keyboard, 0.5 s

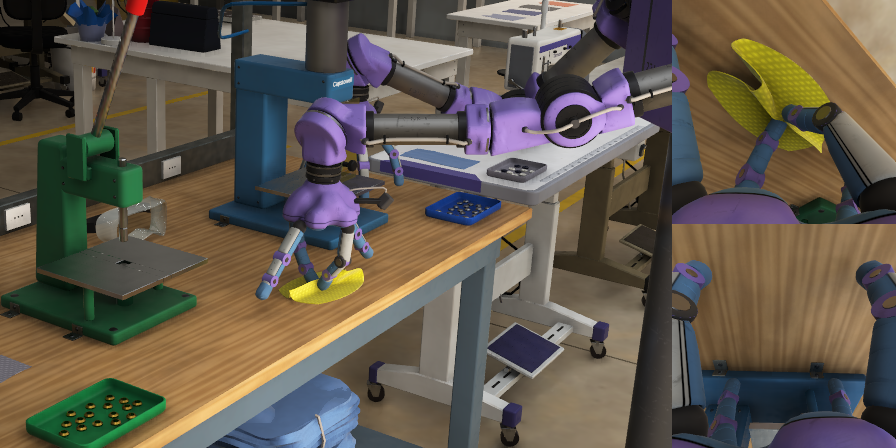R 61 695 2333, 0 100 0, 25 0 -97, 195, tips 0 -110 179, 109 0 179, 0 109 179, -109 0 179. L 0 719 1807, -1 100 0, 78 1 -62, 0, tips 0 10 179, 141 0 162, 0 -9 179, -145 0 159. Camera 737, 1 32 95, 100 -4 0

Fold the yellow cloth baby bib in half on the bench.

L> thumb 0 -14 -12 index -13 0 9 middle 0 17 -19 ring 12 0 8
